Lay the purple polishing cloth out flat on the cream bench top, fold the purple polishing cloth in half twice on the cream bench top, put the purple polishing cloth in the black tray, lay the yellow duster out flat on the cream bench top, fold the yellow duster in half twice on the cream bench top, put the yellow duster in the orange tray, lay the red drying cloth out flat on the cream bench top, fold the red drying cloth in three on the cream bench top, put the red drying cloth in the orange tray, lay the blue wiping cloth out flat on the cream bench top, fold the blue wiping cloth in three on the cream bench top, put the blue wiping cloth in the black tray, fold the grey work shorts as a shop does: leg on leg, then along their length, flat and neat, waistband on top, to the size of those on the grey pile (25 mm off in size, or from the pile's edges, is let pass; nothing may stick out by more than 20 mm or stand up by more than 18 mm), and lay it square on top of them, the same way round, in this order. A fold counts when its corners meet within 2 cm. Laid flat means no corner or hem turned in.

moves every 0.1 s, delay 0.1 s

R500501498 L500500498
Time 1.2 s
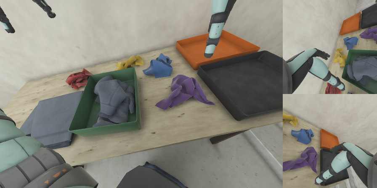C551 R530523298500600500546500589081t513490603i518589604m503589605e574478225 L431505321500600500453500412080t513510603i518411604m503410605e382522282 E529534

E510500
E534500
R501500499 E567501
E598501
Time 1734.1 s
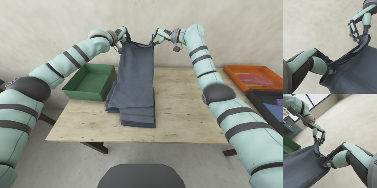C550 R515555390443575535436433539001t513529606i518544606m501542607e568566301 L481552394533570563468572438001t513471606i519458605m503457607e412555297 E500540

R498476484 L498478483
R498474483 L499477483
R499474483 L500476484
R499475484 L499475484
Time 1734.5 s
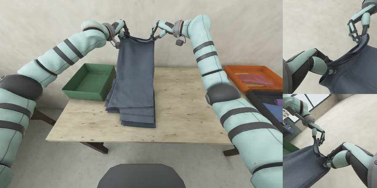C550 R514545384443575535436433539001t513529606i518544606m501542607e572565301 L481543388534569564468572438001t513471606i519458605m503457607e408551296 E500540

R499476484 L498475483
R499476484 L498475482
R499476484 L499475482
R500476483 L499476482
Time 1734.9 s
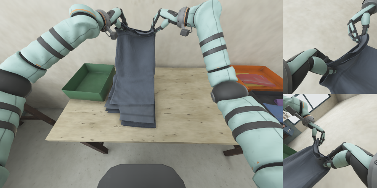C550 R513534377443575535436433539001t513529606i518544606m501542607e575562301 L480532381534570564468572438001t513471606i519458605m503457607e405545294 E500540

R499477482500500500500 L499477482
R499477482 L499477482
R499477482 L499478482
R499477481 L499478482
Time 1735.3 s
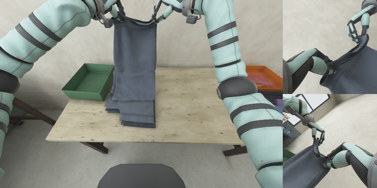C550 R513523370444575535436434539001t513529606i518544606m501542607e578557301 L480522374534570564468572438001t513471606i519458605m503457607e402540293 E500540

R498477480 L499477482
R498476480 L498476481e496482494
R499477481 L498477481
R499482484 L499482484
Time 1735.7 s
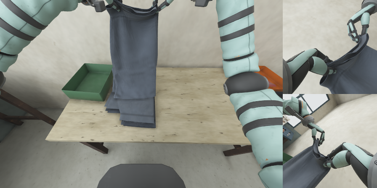C550 R512513362444575535436433539001t513529606i518544606m501542607e580551301 L479511367534569564468572438001t513471606i519458605m503457607e400533290 E500540

R500489489 L500488489
R500495494 L500494495
hold
hold
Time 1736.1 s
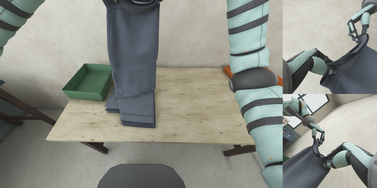C550 R512507358444575535436433539001t513529606i518544606m501542607e581548301 L479506362534570563468572438001t513471606i519458605m503457607e400529289 E500540

hold
hold
hold
L500499498
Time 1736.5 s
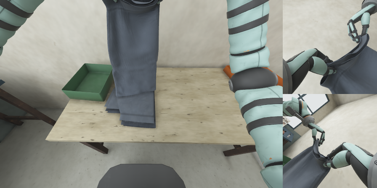C550 R512507358443575535436433539001t513529606i518544606m501542607e581548301 L479506362534570563468572438001t513471606i519458605m503457607e400529289 E500540

hold
hold
hold
hold
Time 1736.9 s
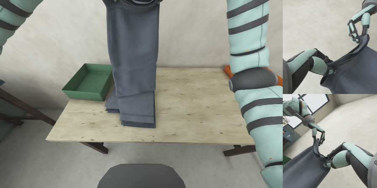C550 R512507358443575535436433539001t513529606i518544606m501542607e581548301 L479505362534570563468572438001t513471606i519458605m503457607e400529289 E500540

hold
hold
hold
hold
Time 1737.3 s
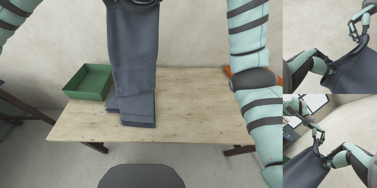C550 R512507358443575535436433539001t513529606i518544606m501542607e581548301 L479505362534570563468572438001t513471606i519458605m503457607e400529289 E500540

hold
B499500500
B493500500
B482500500
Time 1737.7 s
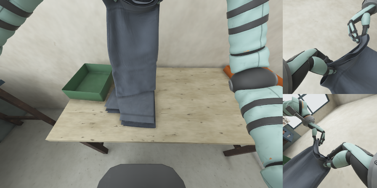C550 R512507358443575535436433539001t513529606i518544606m501542607e581548301 L479505362534570563468572438001t513471606i519458605m503457607e400529289 E500540

B469500500
R501496491 B458500500
B449500500
B443500500
